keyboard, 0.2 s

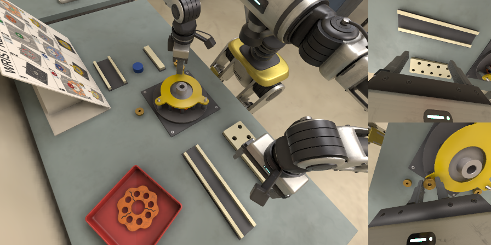R 27 483 470, 0 100 0, -11 0 -99, 28. L 206 434 87, 0 100 0, -55 0 83, 99. Base. Camera 566, 7 89 45, 100 -8 0

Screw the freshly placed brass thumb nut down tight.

R> e21 x28
